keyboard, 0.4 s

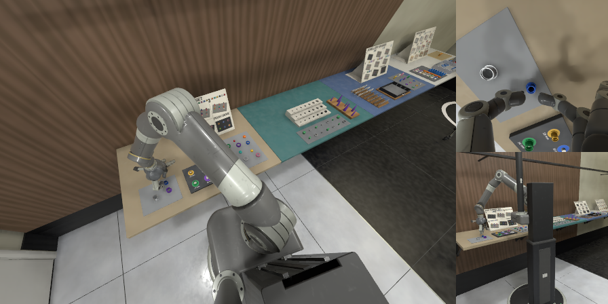R -377 824 377, 0 100 2, 5 -2 100, 21, tips 0 -24 158, 30 125 157, 0 21 160, -30 123 159. Base. Camera 871, 0 82 57, 100 0 0

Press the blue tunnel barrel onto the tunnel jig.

> d2 f6 s1 x1
